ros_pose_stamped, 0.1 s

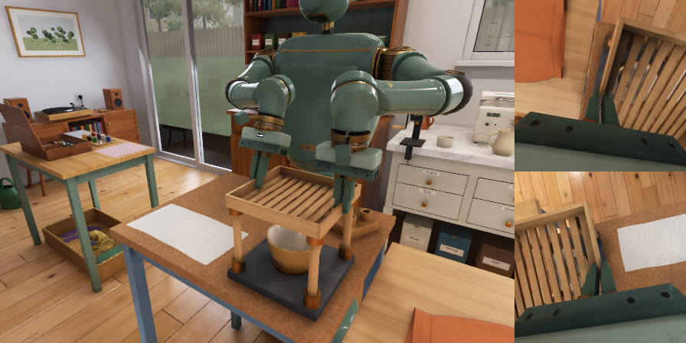R 574 86 1054, 37 0 -93, 1 -100 0, 6. L 571 296 1052, 0 0 -100, 1 -100 0, 6. Base. Camera 1102 479 1334, -75 -55 -36, -59 81 -1
right_pose: {position: {x: 0.5745, y: 0.0863, z: 1.0537}, orientation: {x: 0.982, y: 0.006, z: 0.188, w: 0.000}}
right_gripper: {position: 0.0056}
left_pose: {position: {x: 0.5712, y: 0.2962, z: 1.0518}, orientation: {x: 1.000, y: 0.006, z: 0.000, w: 0.000}}
left_gripper: {position: 0.0056}
base: {forward: 0.0000, left: 0.0000, turn_left: 0.000}

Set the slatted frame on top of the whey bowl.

right_pose: {position: {x: 0.5742, y: 0.0859, z: 1.0491}, orientation: {x: 0.982, y: 0.005, z: 0.190, w: 0.000}}
right_gripper: {position: 0.0000}
left_pose: {position: {x: 0.5710, y: 0.2958, z: 1.0482}, orientation: {x: 1.000, y: 0.005, z: -0.003, w: -0.001}}
left_gripper: {position: 0.0002}
base: {forward: 0.0001, left: 0.0001, turn_left: 0.000}
